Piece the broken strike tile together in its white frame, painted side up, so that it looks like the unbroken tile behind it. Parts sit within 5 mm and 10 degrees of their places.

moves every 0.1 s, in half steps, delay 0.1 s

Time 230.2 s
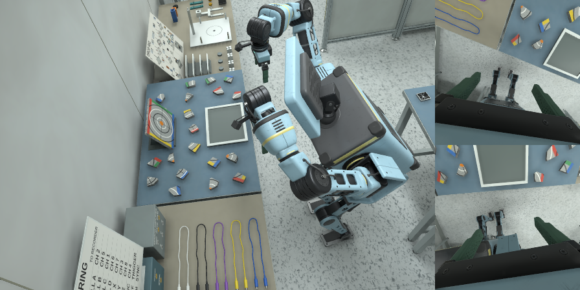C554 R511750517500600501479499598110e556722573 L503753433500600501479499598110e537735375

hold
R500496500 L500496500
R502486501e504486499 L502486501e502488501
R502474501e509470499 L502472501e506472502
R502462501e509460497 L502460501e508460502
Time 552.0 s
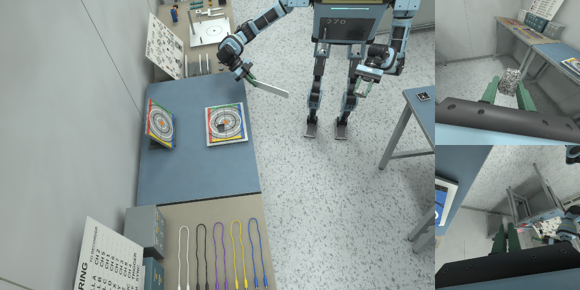C554 R506800551563564457557500582005e494788645 L617793510452541422415500552036e683828587

Re480456519
Re483456516
R500500500500500500500e484458512
Re486460510
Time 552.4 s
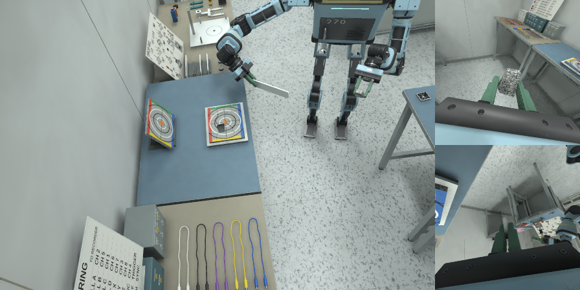C554 R506800551563564456557500582005e490778649 L617793510452541422415500552036e683827587

Re489464509
Re490466505
Re492468506
Re493470502
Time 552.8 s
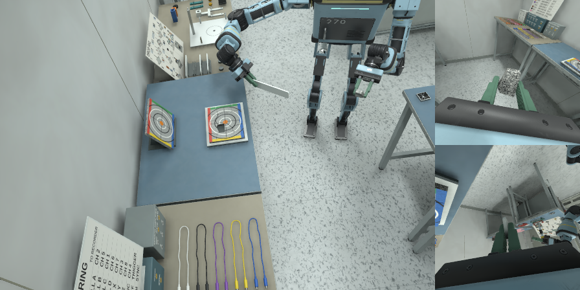C554 R506800551563564457557500582005e488771650 L617793510452541422415500552036e683828587

Re495472503
Re496474501
Re496476501
R500498500e496478499
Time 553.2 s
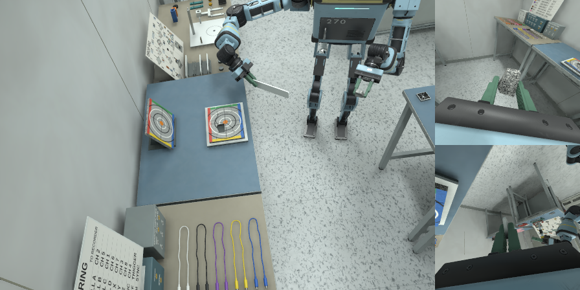C554 R506800551563564456557500582005e487766650 L617793510452541422415500552036e683827587

Re498480501
Re498482499
hold
hold
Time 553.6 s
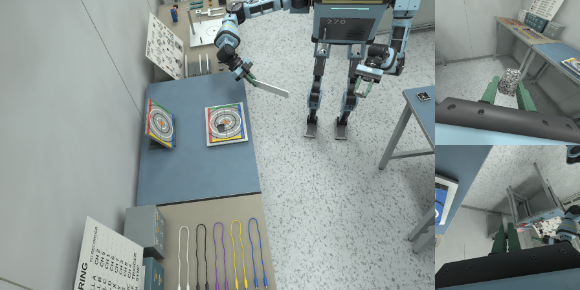C554 R506800551563564456557500582005e486762650 L617793510452541422415500552036e683828587

hold
hold
B501499498
B502498491
B504496479
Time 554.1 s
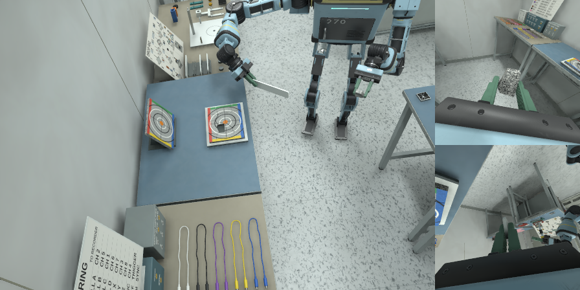C554 R505800552563564456557500582005e486762652 L616793510452541423415500553036e682828586

R498500499 B507494467
B509492456
B510490446
B511488438
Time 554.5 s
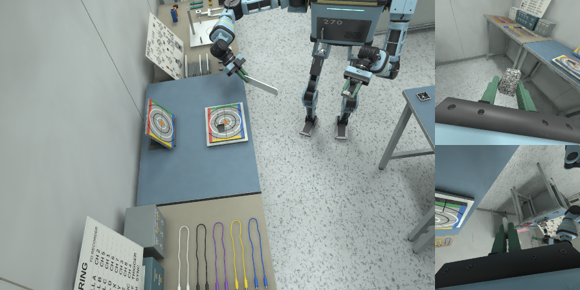C554 R491800564557564449566500575005e482762668 L596793510443541429422500562036e668828578

B512486431
B513485427
B514485425
B514485425
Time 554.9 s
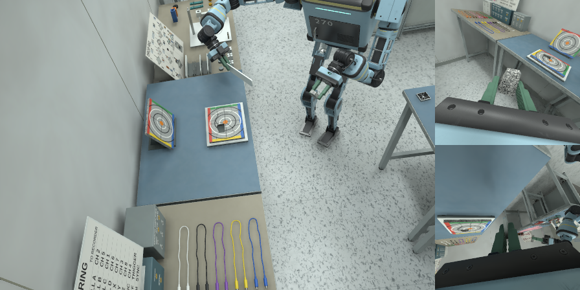C554 R467800594545564438581500559005e481762698 L558793518429541442437500577036e643827568

B513486427
B512487431
B511488436
B510489444
